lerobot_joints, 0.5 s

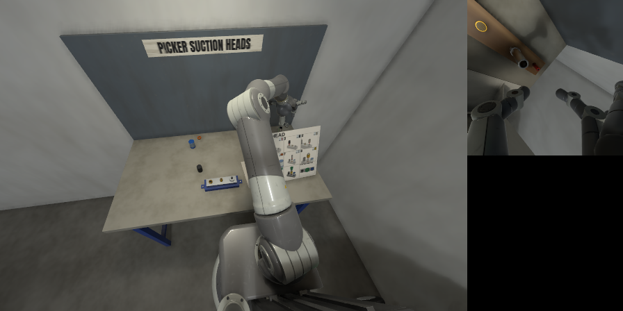R joints -15 54 -51 75 0 55 12, 742 -291 206, 13 -51 -85, 62 -62 48, 50, tips 0 -42 176, 30 125 157, 0 31 178, -30 125 157. Torso joints 775. Base. Head -7 52. Camera 15 147 818, 62 -8 -78, -12 -99 0
{"j1.pos": -15.5, "j2.pos": 54.2, "j3.pos": -50.6, "j4.pos": 74.6, "j5.pos": 0.4, "j6.pos": 55.0, "j7.pos": 11.8, "grip.pos": 33, "thumb_x.pos": 0.0, "thumb_y.pos": -41.7, "thumb_z.pos": 176.0, "index_x.pos": 30.3, "index_y.pos": 124.9, "index_z.pos": 156.6, "middle_x.pos": 0.0, "middle_y.pos": 31.3, "middle_z.pos": 178.1, "ring_x.pos": -30.3, "ring_y.pos": 124.8, "ring_z.pos": 156.6, "t1.pos": 775.1, "forward.pos": 0.0, "left.pos": 0.0, "turn_left.pos": 0.0, "pan.pos": -7.0, "tilt.pos": 51.5}

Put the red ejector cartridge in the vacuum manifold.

{"j1.pos": 2.0, "j2.pos": 56.8, "j3.pos": -33.0, "j4.pos": 61.1, "j5.pos": -6.1, "j6.pos": 65.6, "j7.pos": -30.1, "grip.pos": 17, "thumb_x.pos": 0.0, "thumb_y.pos": -26.1, "thumb_z.pos": 173.6, "index_x.pos": 30.3, "index_y.pos": 120.8, "index_z.pos": 160.8, "middle_x.pos": 0.0, "middle_y.pos": 16.6, "middle_z.pos": 174.1, "ring_x.pos": -30.3, "ring_y.pos": 120.8, "ring_z.pos": 160.8, "t1.pos": 775.1, "forward.pos": 0.0, "left.pos": 0.0, "turn_left.pos": 0.0, "pan.pos": -6.9, "tilt.pos": 51.5}
